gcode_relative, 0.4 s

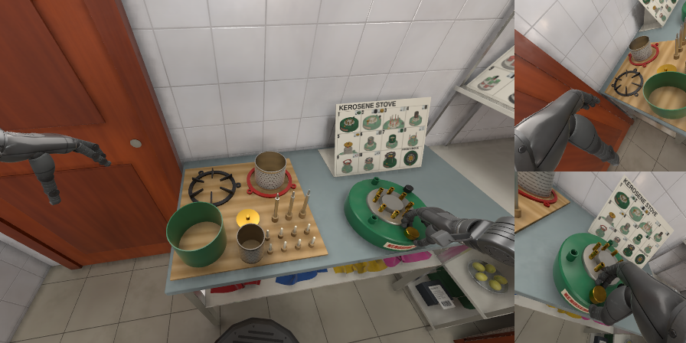R 393 -424 91, 6 0 -100, 99 10 6, 39, tips 16 20 124, 24 73 125, 6 74 126, -10 41 62, -21 40 57. L 332 416 313, 1 0 -100, -97 26 -1, 96, tips 15 12 123, 21 -106 124, 4 -106 125, -13 -107 122, -28 -104 102. Base. Head 5 45. Camera 71 7 632, 70 6 -71, 9 -100 0

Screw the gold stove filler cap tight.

T1 G91 G1 X-0.3 Y-1.4 Z-0.8 A0.0 B-0.4 C17.8 S38.7
T1 M100 (ring) -0.3 0.2 2.7
T1 M100 (little) -0.4 0.2 1.2
